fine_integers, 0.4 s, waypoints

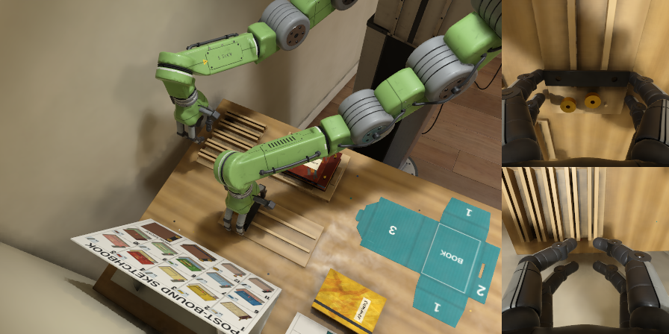R 499 -299 122, 0 0 -100, 98 21 0, 20, tips 19 -18 146, 18 18 147, -18 18 146, -18 -18 146. L 568 -74 17, 0 0 -100, 98 22 0, 106, tips 18 62 147, 18 -60 147, -18 -67 147, -18 67 147. Base. Camera 779 252 1014, -28 -36 -89, -66 75 -9
49927,-29882,12195,-19695,-24470,-85,1950,1857,-1763,14632,1842,1787,14681,-1842,1806,14621,-1842,-1778,14646,56779,-7432,1686,19665,24469,-19,10644,1843,6221,14724,1842,-6024,14750,-1842,-6695,14678,-1842,6698,14680,0,0,0

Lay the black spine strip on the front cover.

49917,-29879,12197,-19697,-24472,-80,1949,1857,-1773,14631,1842,1776,14685,-1842,1877,14582,-1842,-1809,14656,56450,-7311,3577,19663,24466,-21,9146,1843,6111,14778,1842,-5756,14788,-1842,-6721,14669,-1842,6726,14670,7,-4,1
